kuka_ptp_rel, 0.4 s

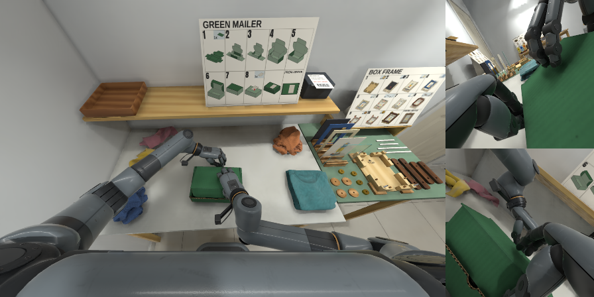R joints 8 43 -74 123 -36 -61 78, 381 -7 112, 30 10 -95, 90 30 31, 75, tips 18 1 124, 28 92 125, 6 93 125, -16 90 121. L joints 32 28 -41 74 105 -63 -71, 507 9 56, -18 -41 -89, -6 91 -41, 0, tips 15 -45 122, 24 -51 124, 6 -50 124, -13 -52 121. Torso joints 769. Base. Head 0 53. Camera 124 0 715, 60 0 -80, 0 -100 0

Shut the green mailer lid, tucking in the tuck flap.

R: PTP_REL {A1 -0.85, A2 0.15, A3 -0.30, A4 -1.38, A5 -3.34, A6 1.88, A7 1.99}
R: GRIP(56.6)
R: SET_thumb({thumb_x -0.1, thumb_y 4.0, thumb_z -0.1})
R: SET_index({index_x -0.4, index_y -2.8, index_z -0.1})
R: SET_middle({middle_x 0.0, middle_y -3.1, middle_z 0.0})
R: SET_ring({ring_x 0.4, ring_y -3.8, ring_z 0.0})
L: PTP_REL {A1 -0.01, A2 0.06, A3 0.02, A4 0.11, A5 0.01, A6 -0.01, A7 0.06}
L: SET_thumb({thumb_x -0.1, thumb_y 0.9, thumb_z 1.0})
